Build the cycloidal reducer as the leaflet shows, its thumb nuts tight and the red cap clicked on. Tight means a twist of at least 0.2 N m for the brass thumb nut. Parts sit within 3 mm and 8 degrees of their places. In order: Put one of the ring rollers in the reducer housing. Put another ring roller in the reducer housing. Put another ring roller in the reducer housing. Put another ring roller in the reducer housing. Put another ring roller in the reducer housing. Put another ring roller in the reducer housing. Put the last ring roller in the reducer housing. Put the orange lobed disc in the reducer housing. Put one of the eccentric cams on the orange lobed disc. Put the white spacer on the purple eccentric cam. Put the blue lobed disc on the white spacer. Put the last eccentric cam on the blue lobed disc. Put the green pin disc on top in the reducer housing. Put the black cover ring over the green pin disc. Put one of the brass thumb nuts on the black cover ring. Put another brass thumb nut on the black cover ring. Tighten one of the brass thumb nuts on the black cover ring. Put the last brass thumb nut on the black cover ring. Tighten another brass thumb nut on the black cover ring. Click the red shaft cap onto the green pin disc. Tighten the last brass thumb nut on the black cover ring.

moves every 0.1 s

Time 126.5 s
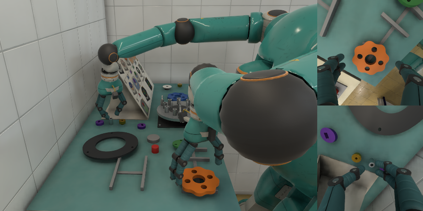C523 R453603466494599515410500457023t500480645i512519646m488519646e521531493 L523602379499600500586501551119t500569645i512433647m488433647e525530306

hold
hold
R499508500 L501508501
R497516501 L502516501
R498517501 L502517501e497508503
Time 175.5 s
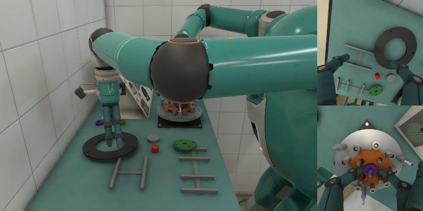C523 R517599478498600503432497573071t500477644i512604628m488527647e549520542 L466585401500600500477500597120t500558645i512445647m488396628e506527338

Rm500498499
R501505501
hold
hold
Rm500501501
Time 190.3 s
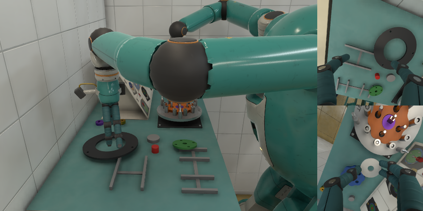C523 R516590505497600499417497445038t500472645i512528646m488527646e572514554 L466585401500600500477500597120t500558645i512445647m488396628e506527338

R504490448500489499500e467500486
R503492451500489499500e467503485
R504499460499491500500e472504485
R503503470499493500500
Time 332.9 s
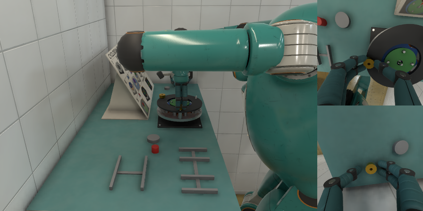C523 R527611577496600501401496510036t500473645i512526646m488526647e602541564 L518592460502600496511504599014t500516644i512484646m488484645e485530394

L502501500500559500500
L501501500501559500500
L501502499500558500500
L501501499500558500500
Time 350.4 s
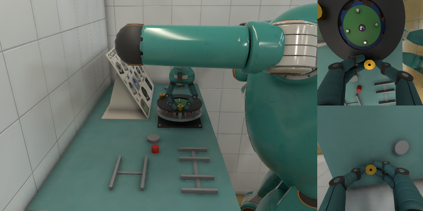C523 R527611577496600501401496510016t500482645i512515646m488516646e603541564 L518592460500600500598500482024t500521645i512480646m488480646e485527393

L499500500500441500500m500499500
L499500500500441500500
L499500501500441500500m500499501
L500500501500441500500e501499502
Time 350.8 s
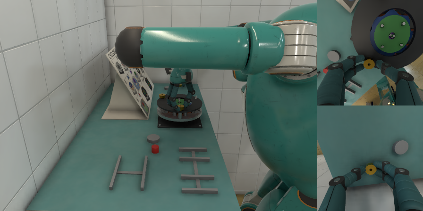C523 R527611577496600501401495510016t500482645i512515646m488516646e603541564 L518592460500600500575500566026t500522645i512479646m488479646e485528393

L500500501500441500500
L499500501500441500500
L499500500500441500500
L499499500500441500500
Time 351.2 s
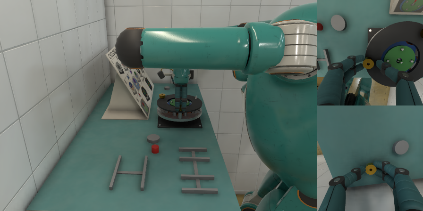C523 R527611577496600501401496510016t500482645i512515646m488516646e603541564 L518592460500600500496500600026t500522645i512479646m488478647e485529393

L499500499500441500500
L499500499499441500500e500499500
L499500499499441500500
L499500500500442500500
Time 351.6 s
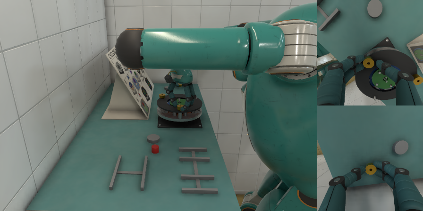C523 R527611577495600501401495510016t500482645i512515646m488516646e603541564 L517592460500600499419500559026t500522645i512479646m488479647e485529393

L500500499500442500500
L500500499500441500500
L500500499500441500500
L501500499500441500500e500500499
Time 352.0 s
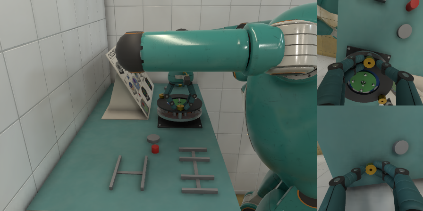C523 R527611577496600501401495510016t500482645i512515646m488516646e603541564 L517592460500600500403500475026t500522645i512479646m488479647e485531392

L501500499500445500500
L500500499500466500500
L500500499500488500500
hold
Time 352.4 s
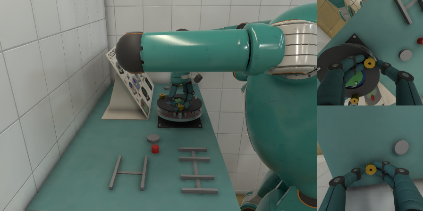C523 R527611577496600501401496510016t500482645i512515646m488516646e603541564 L517592459500600500429500429026t500522645i512479646m488479647e485531392

hold
Lt500497501i500503501m500504500
L500501500500505500500t500496501i500504501m500505500
L500501501500525500500t500496500m500505500
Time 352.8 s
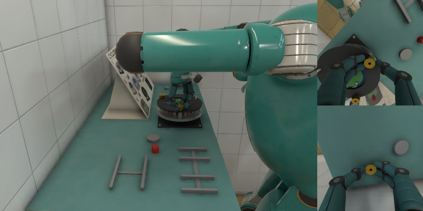C523 R527611577496600501401495510016t500482645i512515646m488516646e603541564 L517592459500600500424500435021t500520646i512481647m488482647e485531392

L500500501500546500500t500497499i500503499m500503499
L499500501500556500500t500492497i500506498m500506498
Rt500513495i500493498m500488496 L499500501500559500500t500490496i500507497m500507497
L500500501500559500500i500508498e500495501
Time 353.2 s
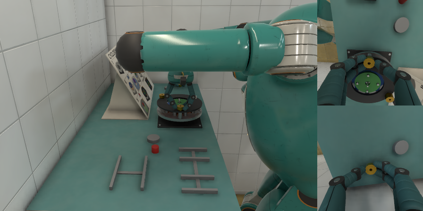C523 R527611577496600501401495510017t500482645i512515646m488517646e603541564 L517593460500600500401500514017t500517645i512482646m488484646e485530392

L501500500500559500500t500490497i500509497m500508498
L500500500500559500500
L500500501500559500500m500508498
L500500501500559500500
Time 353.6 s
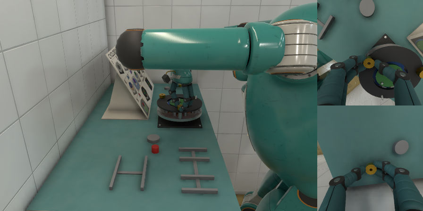C523 R527611577496600501401495510017t500483645i512516646m488517646e603541564 L518593460500600499448501586016t500517645i512483647m488484646e485529393

L500500500500559500500t500492497i500507498m500506498
L500501500501559500500t500494497i500506498m500505498e500495500
L500501500501559500500t500495498i500505498m500504498
L500500500500559500500
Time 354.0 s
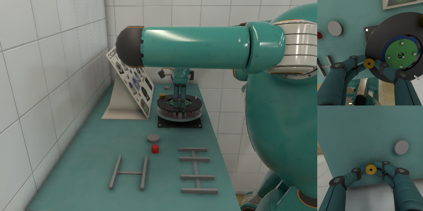C523 R527611577496600501401495510017t500483645i512516646m488517646e603541564 L518593459500600500535500594017t500517645i512483646m488484646e485528393

L500500501500559500500t500494498i500506498m500505498
L499500501501559500500t500491497i500508498m500507498
L499500501501559500500t500490496i500509497m500509497
L499500501501559500500
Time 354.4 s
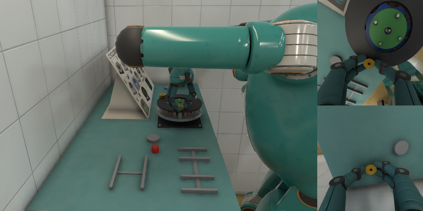C523 R527611577496600501401495510017t500483645i512516646m488517646e603541564 L518593459500600499595500532017t500517645i512483646m488484646e485528393

L500500501501559500500
L500500501501559500500m500508498e500495500
L500499502501559500500
L500499502500559500500
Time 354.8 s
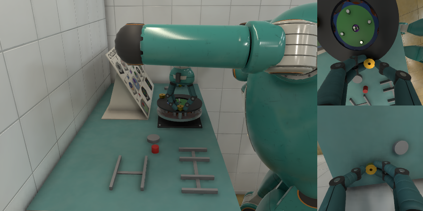C523 R527611577496600501401496510017t500483645i512516646m488517646e603541564 L518593459500600500584500446017t500518645i512483646m488484646e485526392

L500499502500559500500
L500500502501559500500i500507498m500507498
L500499502501559499500
L500499502500559500500t500490497i500506498m500506498
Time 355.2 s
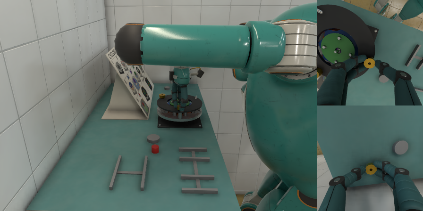C523 R527611577496600501401495510017t500483645i512516646m488517646e603541564 L517593459500600500511500401017t500518645i512484646m488485646e485526392

L500500502500555500500e500496502
L501500501500534500500t500491497i500506498m500505498
L501500501500512500500i500505498
Lt500492497m500504498
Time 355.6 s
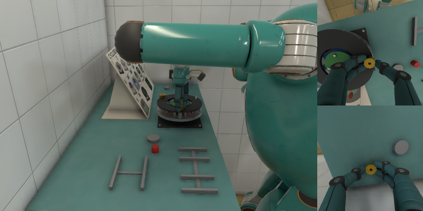C523 R527611577496600501401495510017t500483645i512516646m488517646e603541564 L517593459500600500470500405017t500518645i512484646m488485646e485525392

hold
Lt500494498i500503499m500503499
Lt500498500i500501500m500501500
L501499501500496499500t500501500i500499500m500499500
L501499501501475500500t500502500i500498500m500498500
L501500500501453500500t500503499i500496500m500497500
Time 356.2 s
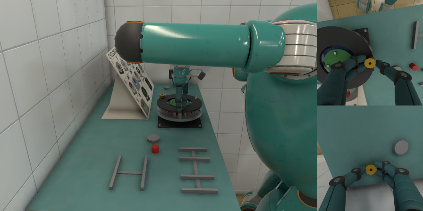C523 R527611577496600501401495510017t500483645i512516646m488517646e603541564 L517592459500600500486500401020t500521646i512483646m488484646e485525392

L501500500500444500500m500497500
L501500500500442500500
L501500500500441500500m500497500
L501501500500441500500e500499501
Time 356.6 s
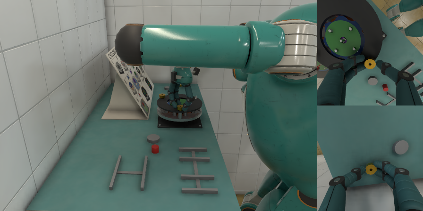C523 R527611577496600501401495510017t500483645i512516646m488517646e603541564 L518592459500600500566500425025t500523645i512479646m488481646e485527392

L500501501500441500500
L500500501500441500500i500499500
L500499501500441500500
L500500500500442500500
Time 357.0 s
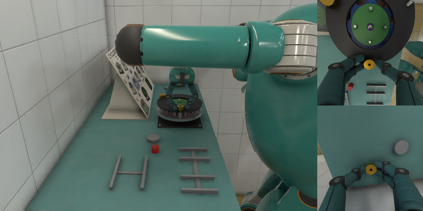C523 R527611577496600501401495510017t500483645i512516646m488517646e603541564 L518592459500600500600500505026t500523645i512479646m488479646e485527393

L500500500500442500500m500499500
L500500501500441500500e500499500
L499500501500441500500
L499500501500441500500
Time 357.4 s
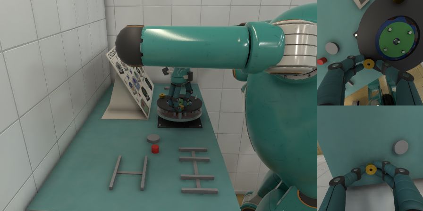C523 R527610577495600501401495510017t500483645i512516646m488517646e603541564 L518592460500600500559500581027t500523645i512478647m488478646e485527393

L499500500500441500500
L499500500500441500500
L499500500500441500500
L499500500500441500500e500500500
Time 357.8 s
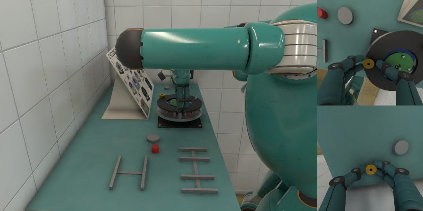C523 R527611577496600501401495510017t500483645i512516646m488517646e603541564 L518593460500600500474500597027t500523645i512478647m488478646e485529393

L500500500500441500500
L500500499500442500500
L499500499500442500500
L499500499500441500500
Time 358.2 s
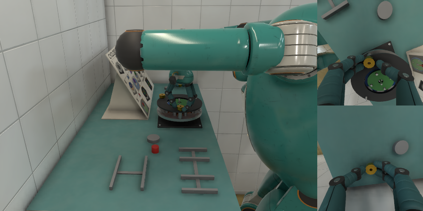C523 R527611577496600501401495510017t500483645i512516646m488517646e603541564 L517593460500600500409500541027t500523645i512478647m488478646e485530392

L500500499500441500500e500500500
L500500499500441500500
L500500499500441500500
L500500499500445499500
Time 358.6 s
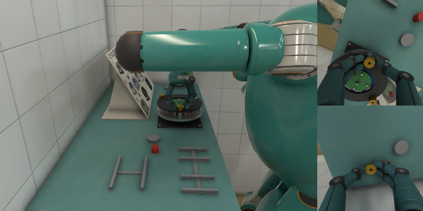C523 R527611577496600501401495510017t500483645i512516646m488517646e603541564 L517593459500600500411500454027t500523645i512478647m488478646e485531392

L500500499500466499500
hold
hold
hold
Lt500493500i500508500m500508500
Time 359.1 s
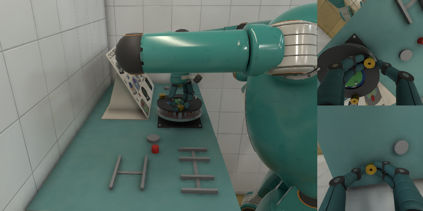C523 R527611577496600501401495510017t500483645i512516646m488517646e603541564 L517593459501600500429501430027t500523645i512478647m488478646e485531391

L500500500500504500500t500498500i500502500m500502500
L500500501500524500500t500489496i500509497m500508497
L499500501500545500500t500499500i500501500m500505500e500495502
L499500501500554500500t500501501i500500501m500503501
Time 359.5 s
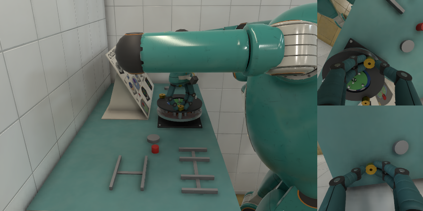C523 R527611577496600501401496510017t500483645i512516646m488517646e603541564 L517593459501600500409501459018t500518644i512483646m488484645e485531392

L500499501500555501500t500493498i500506498m500505499
L500500501500556501500t500481492i500516494m500513495
L500501500500557500500t500473485i500523489m500520490
L500500500500557500500t500475487
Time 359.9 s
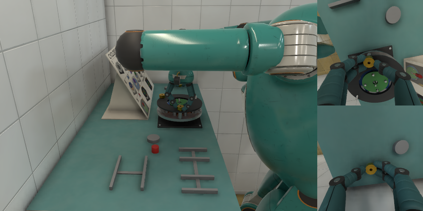C523 R527611577496600501401495510017t500483645i512516646m488517646e603541564 L517593460500600500409500541014t500516644i512482646m488486646e485530393

L500500499500556500500t500475487i500525490m500519491e500495500
L499500499500556500500m500518492
L499500499500556501500
L498500499500556501500
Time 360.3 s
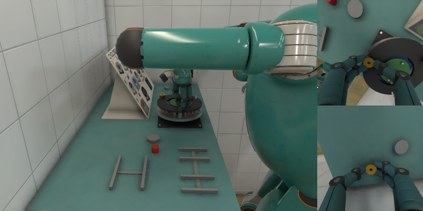C523 R527611577495600501401495510017t500483645i512516646m488517646e603541564 L518593460500600500471500596013t500515644i512482646m488487645e485529393

L498500499500557500500
L497500500500557500500
L497499500501556500500
L497499501501556500500e500495499
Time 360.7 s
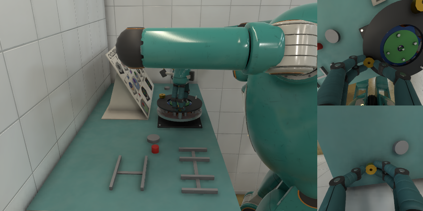C523 R527611577495600501401495510017t500483645i512516646m488517646e603541564 L519593459500600499554500584013t500515644i512482646m488488645e485528393

L497500501501556501500
L498500502501556501500
L498500502501557500500
L498500503501557499500
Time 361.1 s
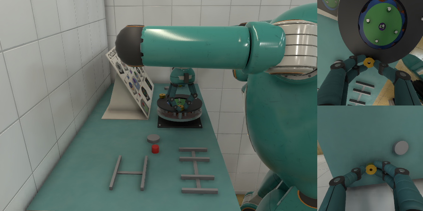C523 R527611577496600501401495510017t500483645i512516646m488517646e603541564 L518593458500600500599501515013t500515644i512483646m488488645e485527393

L499499503501556500500i500525489m500516493
L499499503501556500500e500495501
L500499504500557500500
L500499504500557500500
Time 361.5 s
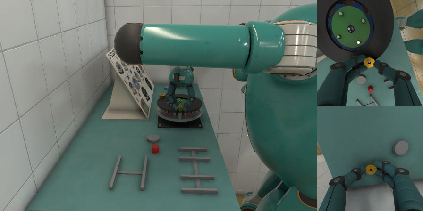C523 R527611577496600501401496510017t500483645i512516646m488517646e603541564 L517593458500600500577500436013t500515644i512483646m488488645e485526392

L501499504501557499500
L501499503501557499500
Rt500514494m500489496 L502499503500553500500m500512495
L504499502500534500500
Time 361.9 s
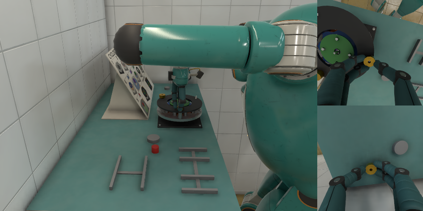C523 R527611577496600501401496510017t500483645i512516646m488517646e603541564 L516593459500600500505500400012t500516644i512481647m488491644e484526392

L504499502i500528488m500509496
hold
L504499502500502499500
hold
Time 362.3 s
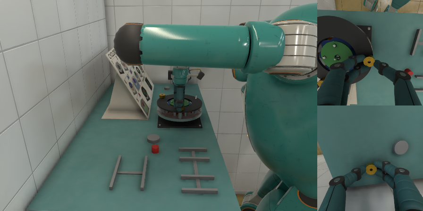C523 R527611577496600501401496510016t500483645i512516646m488517646e603541564 L516593459500600500494500400012t500516644i512481647m488491644e485526392

hold
Lt500480491i500522491m500507497
Lt500493498i500508498m500503499
Lt500501500i500499500m500499500
L504500501t500502500i500498500m500498500
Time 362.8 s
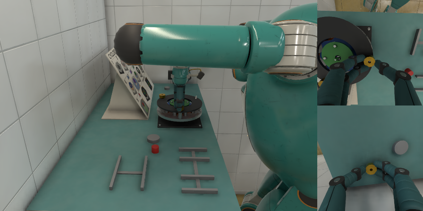C523 R527611577496600501401496510016t500483645i512516646m488517646e603541564 L516593459500600500493500400016t500518645i512480647m488490645e485526392

Lt500502499i500496500m500497500
L503500500500500500500t500503499i500496500m500496500
L503500500t500506500m500488501
Lt500507501m500486501
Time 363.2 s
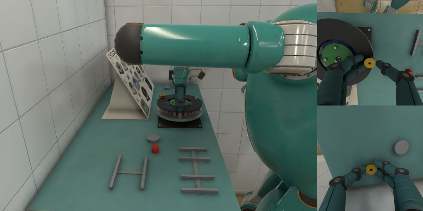C523 R527611577496600501401496510016t500483645i512516646m488517646e603541564 L517593459500600500493500400026t500523644i512476647m488483646e485526392

Lt500504501m500486501
Lt500501501m500495501
hold
L500497500m500502500
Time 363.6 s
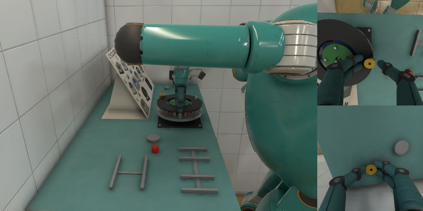C523 R527611577496600501401496510016t500483645i512516646m488517646e603541564 L517593459500600500493500400033t500525646i512476647m488474647e485526392

L500494500m500502500
L500490500
L500489500
L500493500
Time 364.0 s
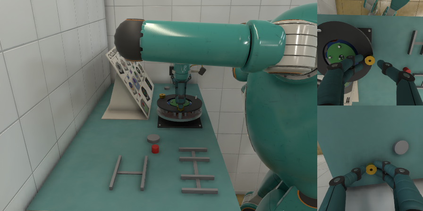C523 R527611577496600501401495510016t500483645i512516646m488517646e603541564 L517589459500600500493500400032t500525646i512476647m488476647e485524392

hold
hold
R500488499500498500500 L498488497500497500500t500501500i500499499m500499500
R500477495500494500500e502486502 L495480491500492500500e500484488
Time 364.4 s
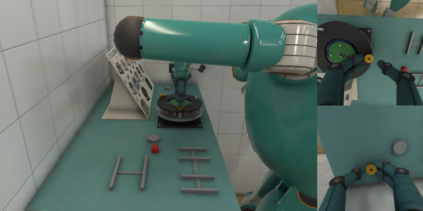C523 R527607577495600501400495508016t500483645i512516646m488517646e603540564 L517585458500600500497500400032t500525646i512476647m488476647e485523391

R501475484501480499500e504484502 L486491475501480501500
R503482472502466499500e505489502 L478509459502467502500i500499500
R503488466502458499500e504494502 L474519450502461502500
R503490466502456499500e502495501 L474521449502460502500
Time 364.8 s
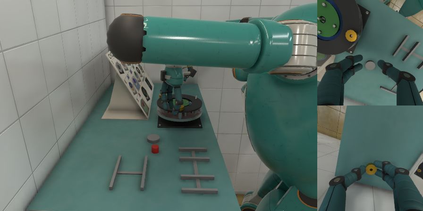C523 R528600565496600502410497456016t500483645i512516646m488517646e605535565 L507589440497600502545503411034t500526646i512475646m488475647e485520372

R503492466501455498500t500515493i500490496m500486495e499496500 L475523450503461501500
R503491465501455498500t500517492i500488495m500485494e497495500 L475522453503463501500
R504492464501455498500t500519491i500487495m500483494 L479522460502469501500
R504493465501455498500 L484521471502478501500
